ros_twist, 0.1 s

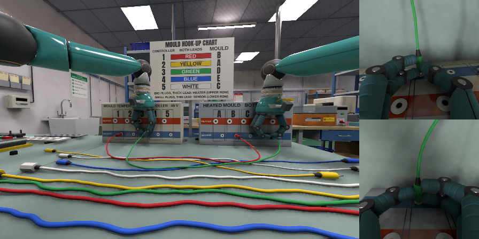R 627 -284 35, 6 -1 -100, -2 100 -1, 6, tips 0 -13 129, 12 10 130, -12 10 130. L 638 175 53, 5 0 -100, 16 99 0, 2, tips 0 10 144, 12 -11 146, -12 -7 146. Base. Camera 181 6 124, 100 6 -5, 6 -100 0

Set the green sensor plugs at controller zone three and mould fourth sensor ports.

right_twist: {linear: {x: 0.000, y: 0.000, z: 0.000}, angular: {x: 0.00, y: 0.00, z: 0.00}}
right_gripper: {position: 0.000}
right_thumb: {thumb_x: 0.000, thumb_y: 0.000, thumb_z: 0.000}
right_index: {index_x: 0.000, index_y: 0.000, index_z: 0.000}
right_middle: {middle_x: 0.000, middle_y: 0.000, middle_z: 0.000}
left_twist: {linear: {x: -0.009, y: -0.011, z: 0.000}, angular: {x: 0.00, y: 0.00, z: 0.00}}
left_gripper: {position: 0.002}
left_thumb: {thumb_x: 0.000, thumb_y: 0.020, thumb_z: 0.001}
left_index: {index_x: 0.000, index_y: -0.020, index_z: 0.000}
left_middle: {middle_x: 0.000, middle_y: -0.021, middle_z: 0.000}
cmd_vel: {linear: {x: 0.000, y: 0.000}, angular: {z: 0.00}}
